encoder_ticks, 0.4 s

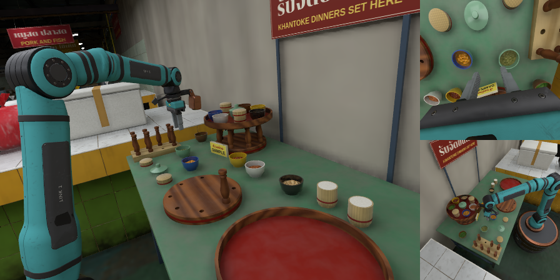R joints -37 10 93 0 77 36, 617 411 177, 0 0 -100, 0 100 0, 46. Base. Camera 233 -664 465, 42 85 -31, 87 -48 -13
1632,2158,3105,2045,2929,2463,46,0,0,2048

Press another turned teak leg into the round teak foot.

1553,2267,2961,2049,2961,2541,46,0,0,2048
